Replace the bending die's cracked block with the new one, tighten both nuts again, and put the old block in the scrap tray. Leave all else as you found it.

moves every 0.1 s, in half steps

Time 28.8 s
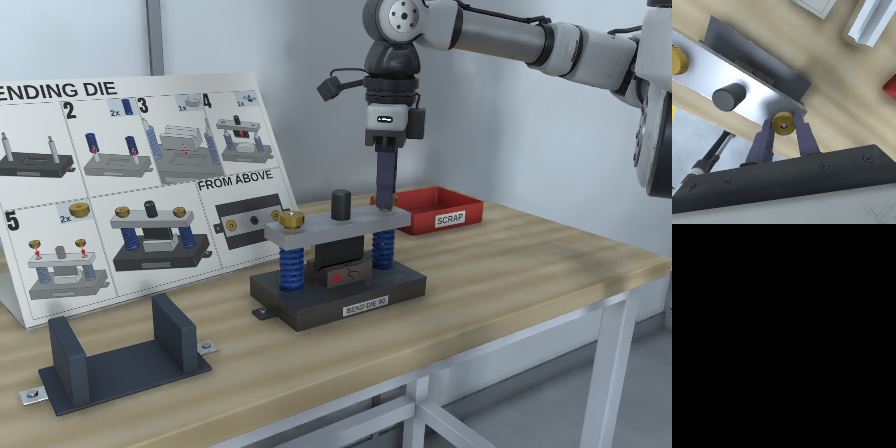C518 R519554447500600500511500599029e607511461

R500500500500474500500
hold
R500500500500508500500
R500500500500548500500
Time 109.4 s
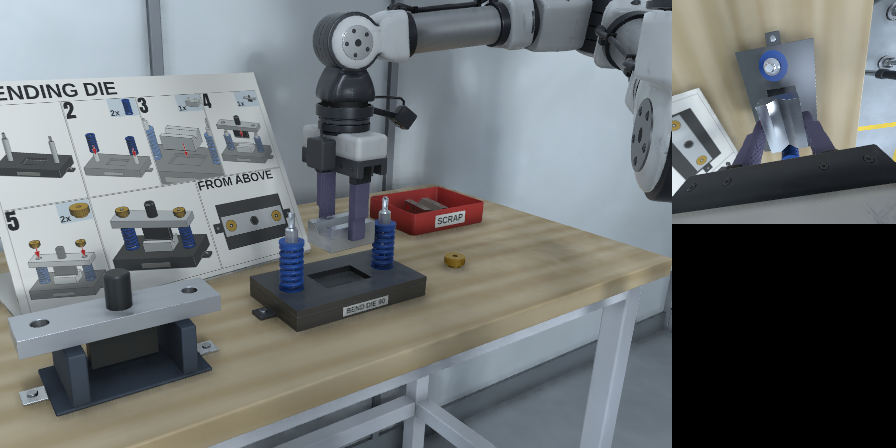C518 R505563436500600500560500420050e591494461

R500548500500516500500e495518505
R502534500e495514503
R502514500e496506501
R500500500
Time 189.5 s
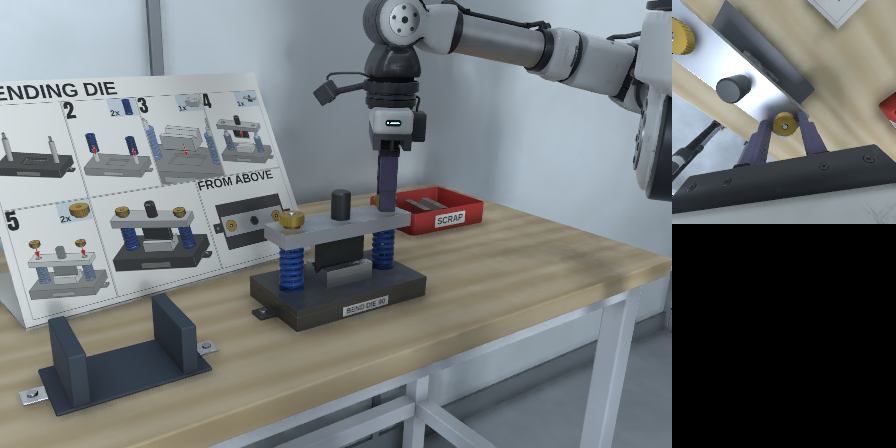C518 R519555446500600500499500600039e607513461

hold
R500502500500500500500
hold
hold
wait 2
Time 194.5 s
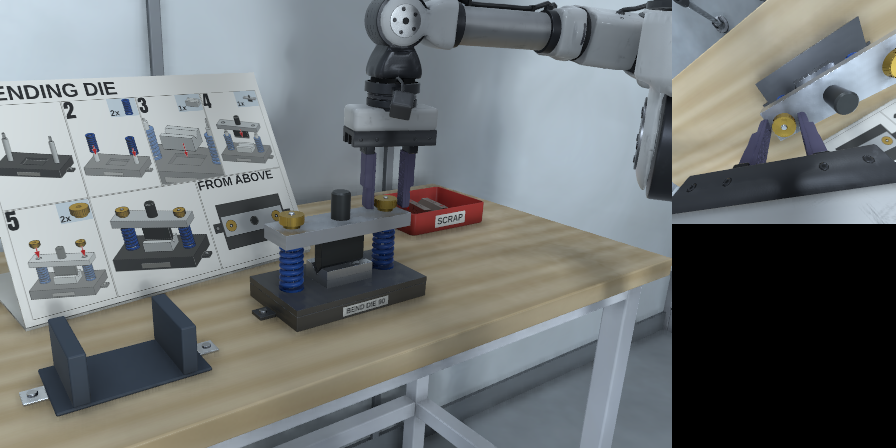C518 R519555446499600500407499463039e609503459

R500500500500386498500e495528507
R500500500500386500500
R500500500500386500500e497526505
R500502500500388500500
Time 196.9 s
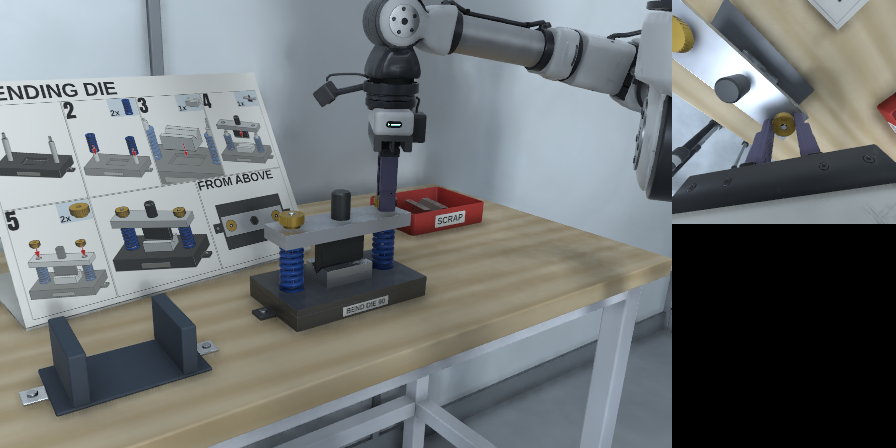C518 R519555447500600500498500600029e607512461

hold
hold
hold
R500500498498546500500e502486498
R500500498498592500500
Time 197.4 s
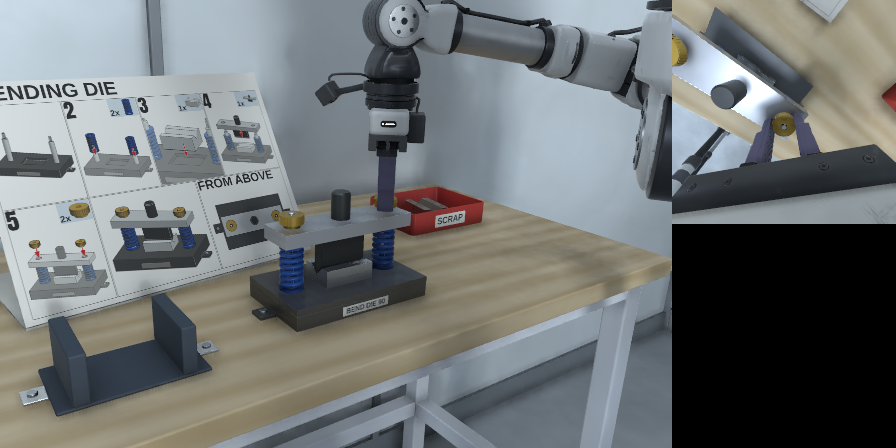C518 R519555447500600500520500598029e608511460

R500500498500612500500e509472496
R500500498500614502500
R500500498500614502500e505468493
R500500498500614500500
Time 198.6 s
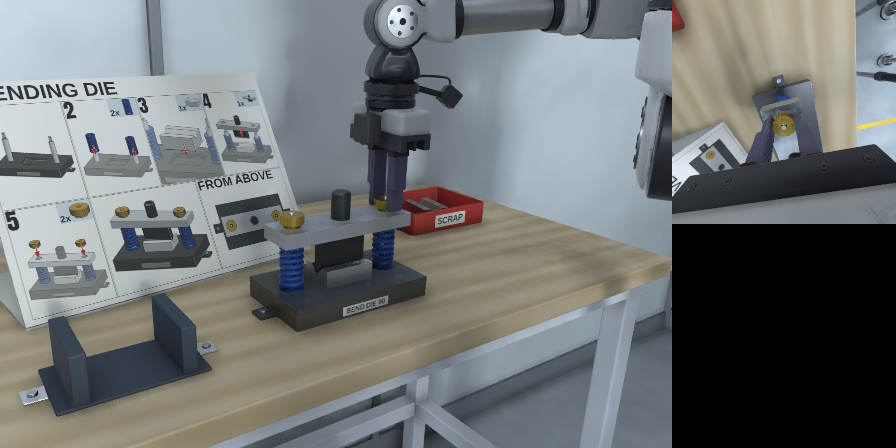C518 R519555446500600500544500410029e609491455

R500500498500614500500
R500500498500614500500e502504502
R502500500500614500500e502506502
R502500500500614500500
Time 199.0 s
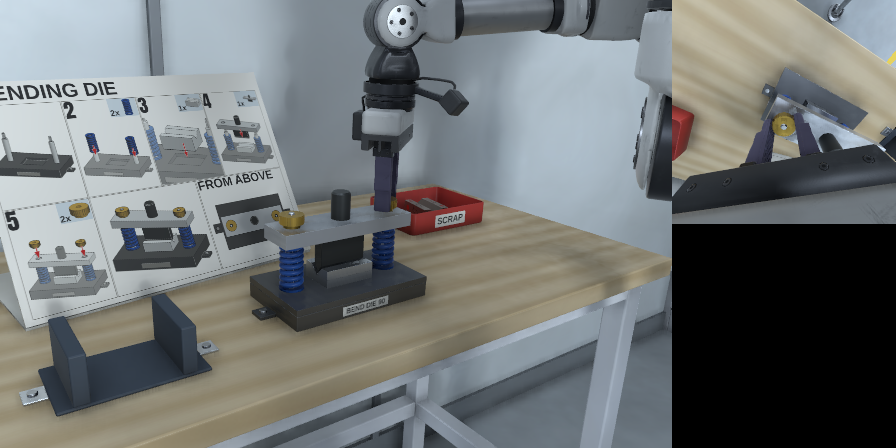C518 R519555447500600500464500407029e609491456

R500500498500614500500e504502501
R500500498500608500500
R500500500500482500500e500496498
hold
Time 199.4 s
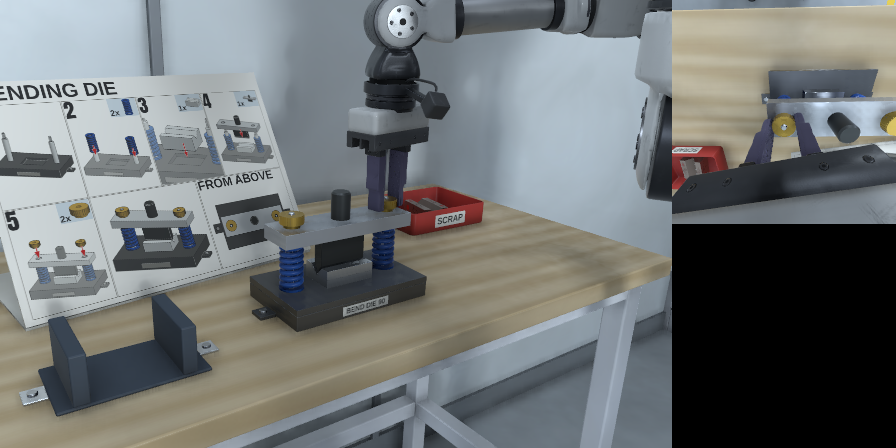C518 R519555446500600500440500420029e609490455

hold
hold
hold
R500500500500498500514
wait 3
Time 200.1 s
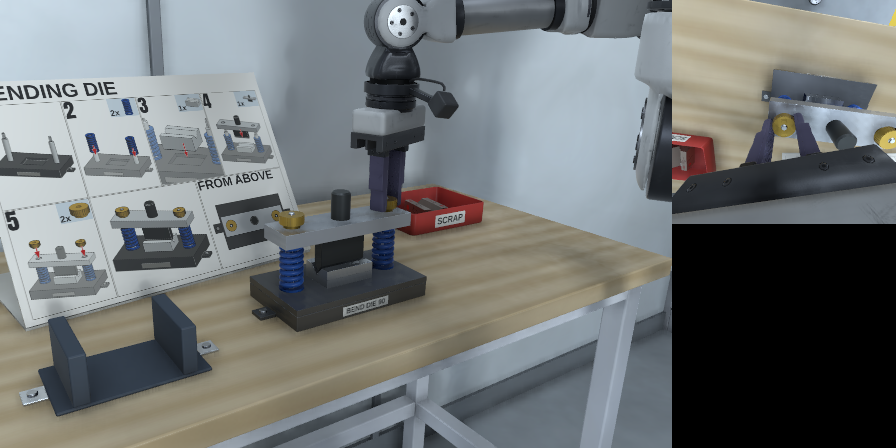C518 R519555446500600500443500417031e609490455

hold
hold
R500496500
R500482500
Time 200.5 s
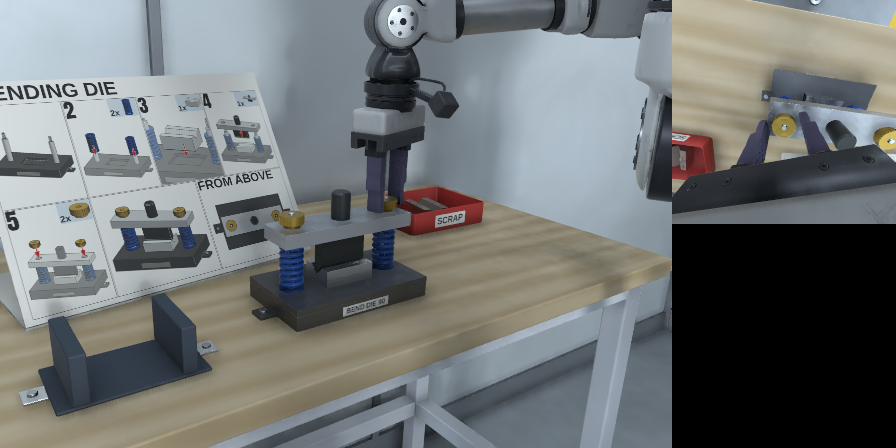C518 R519555446500600500444500417043e609490455

R500464500500500500540
R500440500500500500540e498506502
R500420500500500500540e497504503
R500410502500500500540e495482495
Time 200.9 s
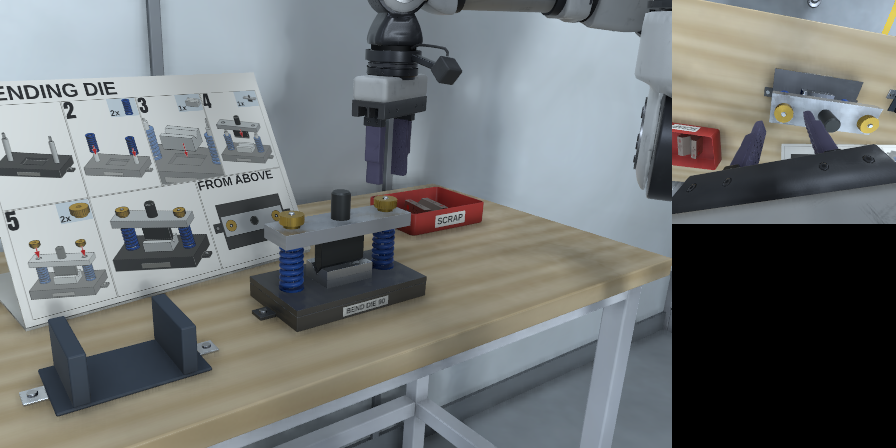C518 R519543446499600500444500417061e609490455

R500412500500500498540e493464489
R500432500500500498535e492468490
R498456500
R500480500
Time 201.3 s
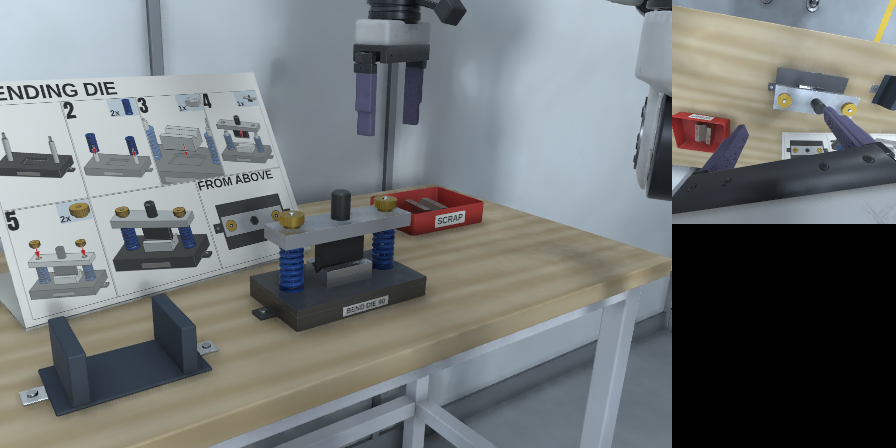C518 R519529447500600500444500417110e608484453

R500492500
hold
hold
hold
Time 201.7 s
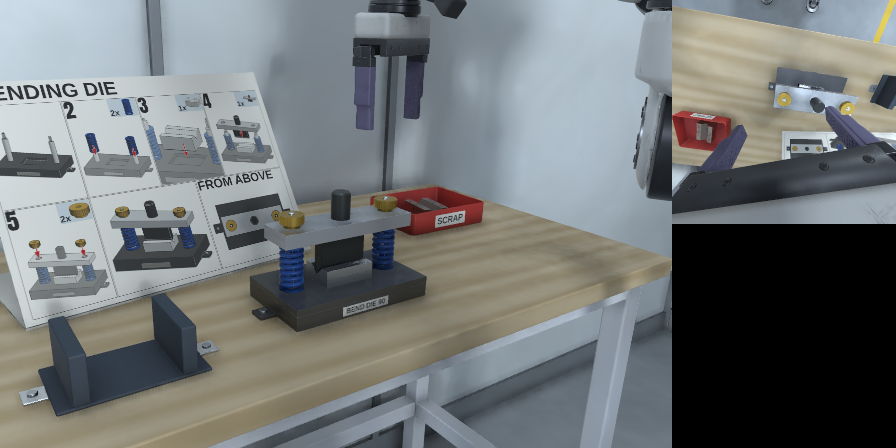C518 R519528447500600500444500417110e608484453

hold
hold
hold
hold
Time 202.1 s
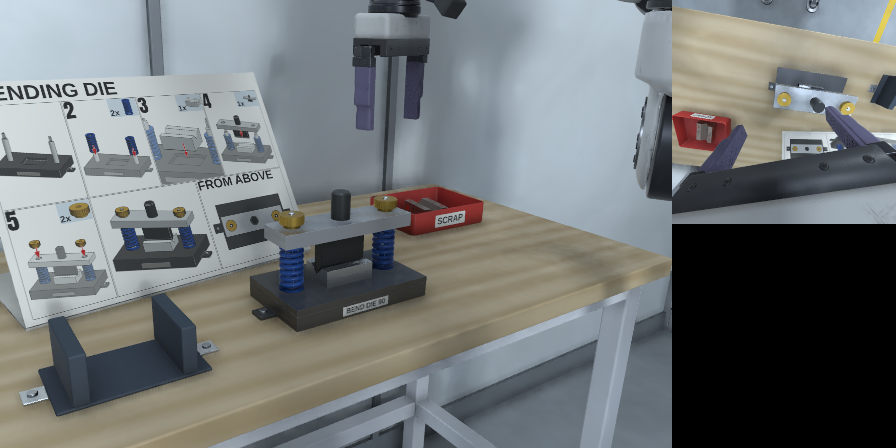C518 R519528447500600500444500417110e608484453

hold
hold
hold
hold
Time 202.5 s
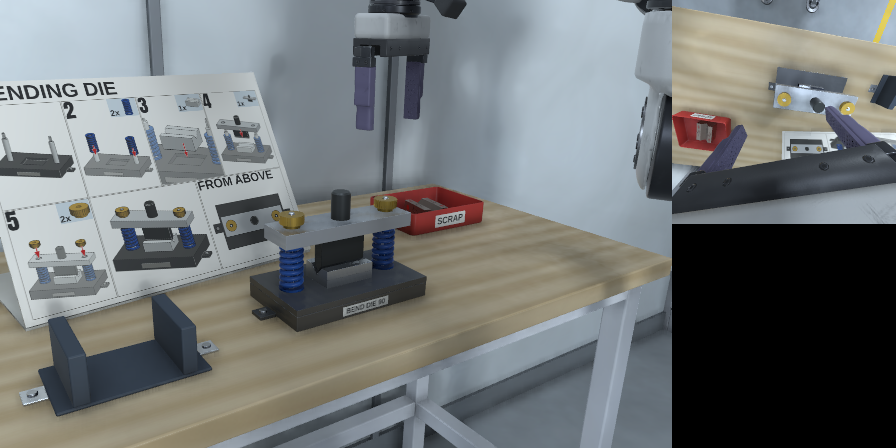C518 R519528447500600500444500417110e608484453

done
